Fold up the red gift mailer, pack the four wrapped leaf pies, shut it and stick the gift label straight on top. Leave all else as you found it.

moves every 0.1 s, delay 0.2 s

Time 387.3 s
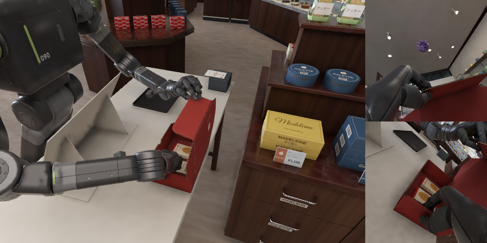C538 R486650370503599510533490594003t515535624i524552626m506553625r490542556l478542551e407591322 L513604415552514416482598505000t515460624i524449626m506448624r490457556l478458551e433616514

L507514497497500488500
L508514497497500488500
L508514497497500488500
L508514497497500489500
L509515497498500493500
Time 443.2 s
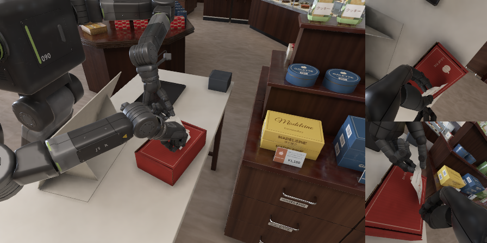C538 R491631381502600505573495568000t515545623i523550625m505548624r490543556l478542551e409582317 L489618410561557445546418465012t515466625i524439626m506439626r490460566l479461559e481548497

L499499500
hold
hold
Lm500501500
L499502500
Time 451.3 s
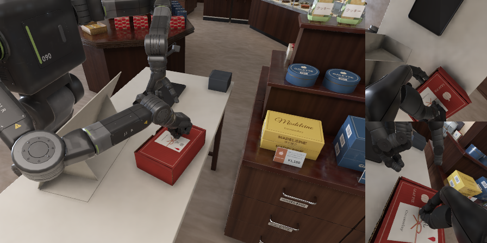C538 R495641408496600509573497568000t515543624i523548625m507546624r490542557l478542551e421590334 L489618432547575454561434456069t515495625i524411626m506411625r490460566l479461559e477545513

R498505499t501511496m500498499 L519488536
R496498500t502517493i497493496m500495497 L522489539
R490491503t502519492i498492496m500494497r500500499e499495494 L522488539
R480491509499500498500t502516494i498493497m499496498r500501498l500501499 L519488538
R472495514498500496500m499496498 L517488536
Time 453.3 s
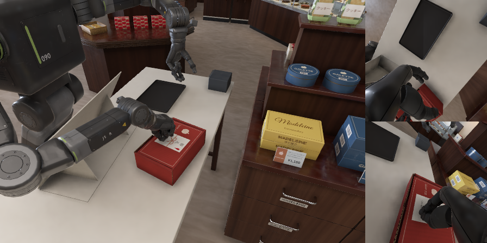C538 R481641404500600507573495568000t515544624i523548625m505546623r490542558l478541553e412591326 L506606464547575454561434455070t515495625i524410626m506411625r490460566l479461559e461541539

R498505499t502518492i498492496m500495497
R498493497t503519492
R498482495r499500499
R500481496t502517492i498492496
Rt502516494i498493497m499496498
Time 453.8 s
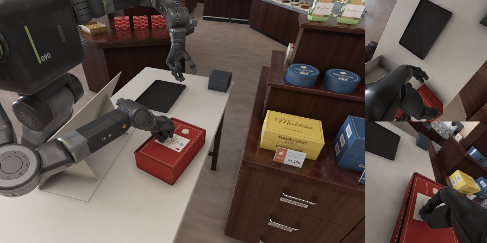C538 R480641404499600507573496568000t515544623i523548625m506546623r490543557l478541552e411591325 L506606465547575454561434455070t515495625i524410626m506411625r490460566l479461559e461541539

Rt502515494
Rt502514494i498494497m499497498
Rt502513494i498494497r500500501
Rt502514494
Rt503518492i497492496m500495497
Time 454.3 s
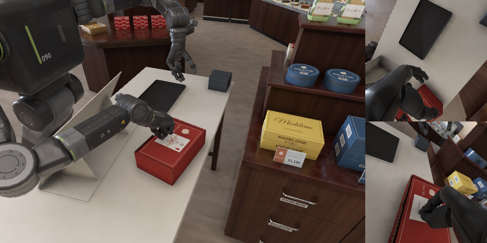C538 R481637403500600507573496568000t515544623i523548625m505546623r489543556l478541552e412590324 L506606465547575454561434455070t515495625i524410626m506411625r490460566l479461559e461541539

Ri498494497r500500499
R494488494t502512495i499497498m501499499r501500500l500500501
R488473484t501490501i502515502m501518503r500499504l501498502e492484482
R484467475t500467502i503534502m501537503l501498505e487479476
R482472472t500462502i501536499m501540502r500498507e482481475
R481476471t500471500i499524498m500525500r500499505
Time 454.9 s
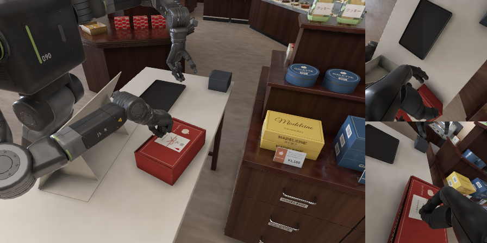C538 R479632400500600507573495568000t516544623i524552626m506550623r490542558l478541553e410587321 L506606465547575454561434455070t515495625i524410626m506411625r490460566l479461559e461541539

R481477471i498511498r500499503l500500502
R482478472r500500502
R483477472i500502500l500500502
R481479471
R478482469
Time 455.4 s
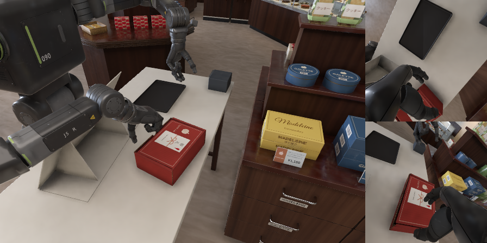C538 R469619386500600507573495568069t515505625i523589625m506589626r490540565l478539558e398577309 L506606464547575454561434455070t515495625i524410626m506411625r490460566l479461559e461541539

R476485468
R477486467l501500501
R477486468
R476487469
R482490477
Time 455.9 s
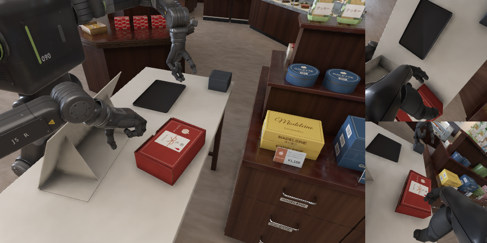C538 R458609369500600507573495568070t515504624i524589625m506589626r490540566l479539559e381568300 L506606464547575454561434455070t515495625i524410626m506411625r490460566l479461559e461541539

R491495489
hold
hold
hold
hold
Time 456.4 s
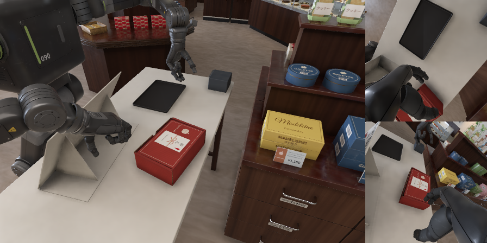C538 R450606360500600507573495568070t515504624i524589625m506589626r490540566l479539560e369561297 L506606464547575454561434455070t515495625i524410626m506411625r490460566l479461559e461541539

hold
hold
hold
hold
hold
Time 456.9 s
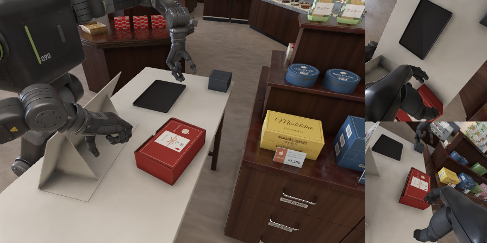C538 R451606360500600507573495568070t515504624i524589625m506589626r490540566l479539560e369561297 L506606464547575454561434455070t515495625i524410626m506411625r490460566l479461559e461541539

hold
hold
hold
hold
hold
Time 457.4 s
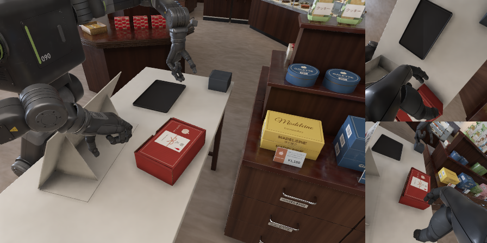C538 R451606360500600507573496568070t515504624i524589625m506589626r490540566l479539560e369562297 L506606464547575454561434455070t515495625i524410626m506411625r490460566l479461559e461541539

done
